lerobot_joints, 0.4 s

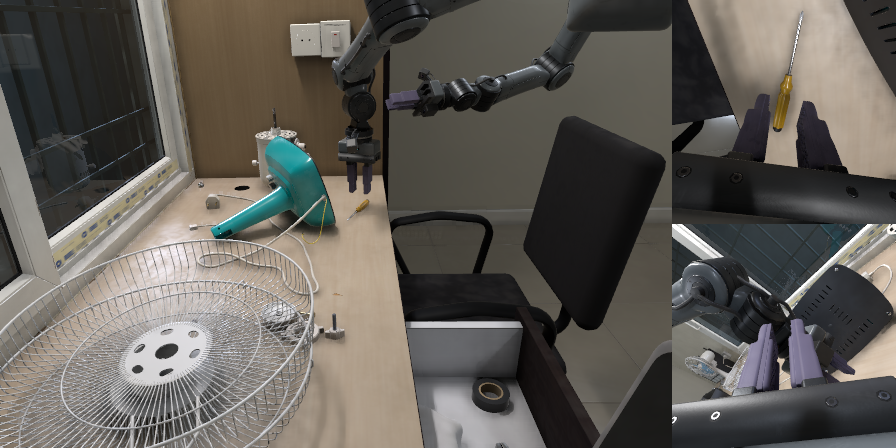R joints 22 30 -67 105 11 -3 -108, 472 89 261, 59 81 0, 62 -45 -65, 16. L joints 71 33 -102 78 -65 -11 51, 501 221 65, 0 0 -100, 99 13 0, 28. Torso joints 487. Base. Camera -49 1216 461, 49 -78 -40, -85 -52 -3
{"right_j1.pos": 22.5, "right_j2.pos": 29.9, "right_j3.pos": -67.1, "right_j4.pos": 105.3, "right_j5.pos": 10.8, "right_j6.pos": -2.9, "right_j7.pos": -107.6, "right_grip.pos": 17, "left_j1.pos": 70.7, "left_j2.pos": 32.9, "left_j3.pos": -101.6, "left_j4.pos": 77.8, "left_j5.pos": -65.0, "left_j6.pos": -11.1, "left_j7.pos": 51.3, "left_grip.pos": 30, "t1.pos": 486.7, "forward.pos": 0.0, "left.pos": 0.0, "turn_left.pos": 0.0}

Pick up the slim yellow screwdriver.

{"right_j1.pos": 22.5, "right_j2.pos": 29.9, "right_j3.pos": -67.1, "right_j4.pos": 105.3, "right_j5.pos": 10.8, "right_j6.pos": -2.8, "right_j7.pos": -107.6, "right_grip.pos": 17, "left_j1.pos": 67.2, "left_j2.pos": 29.7, "left_j3.pos": -104.4, "left_j4.pos": 70.5, "left_j5.pos": -59.1, "left_j6.pos": -10.4, "left_j7.pos": 47.8, "left_grip.pos": 30, "t1.pos": 486.5, "forward.pos": 0.0, "left.pos": 0.0, "turn_left.pos": 0.0}
